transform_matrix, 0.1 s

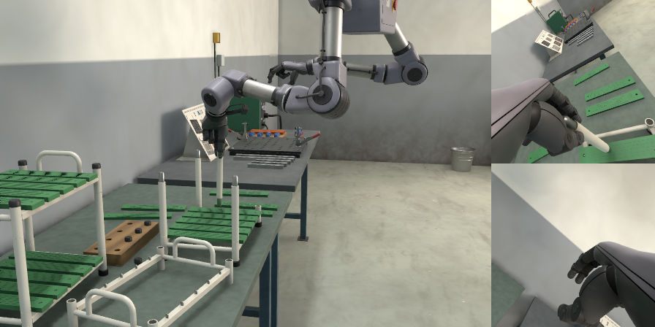R 394 -282 429, 62 11 -78, 74 24 63, 43, tips 15 18 124, 23 76 125, 5 76 125, -11 40 66, -27 38 59. L 361 254 249, 2 -2 -100, -53 85 -2, 11, tips 14 -32 124, 21 -58 126, 5 -58 125, -12 -42 56, -28 -40 51. Base. Camera -392 1629 556, 43 -88 -21, -90 -44 0
right matrix: -0.259 0.741 0.620 0.394 0.964 0.243 0.112 -0.282 -0.067 0.626 -0.777 0.429; gripper: 0.043; thumb: 0.015 0.018 0.124; index: 0.023 0.076 0.125; middle: 0.005 0.076 0.125; ring: -0.011 0.040 0.066; little: -0.027 0.038 0.059
left matrix: -0.847 -0.532 0.019 0.361 -0.532 0.847 -0.016 0.254 -0.008 -0.024 -1.000 0.249; gripper: 0.011; thumb: 0.014 -0.032 0.124; index: 0.021 -0.058 0.126; middle: 0.005 -0.058 0.125; ring: -0.012 -0.042 0.056; little: -0.028 -0.040 0.051
base: 0.000 0.000 0.000

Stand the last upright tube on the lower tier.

right matrix: -0.258 0.741 0.620 0.394 0.964 0.243 0.112 -0.282 -0.068 0.627 -0.776 0.429; index: 0.023 0.077 0.125; middle: 0.005 0.076 0.126; little: -0.027 0.037 0.060
left matrix: -0.912 -0.410 0.007 0.317 -0.410 0.911 -0.026 0.221 0.004 -0.027 -1.000 0.249; gripper: 0.000; thumb: 0.017 -0.050 0.118; index: 0.020 -0.047 0.122; middle: 0.005 -0.051 0.122; ring: -0.011 -0.042 0.057; little: -0.027 -0.040 0.051
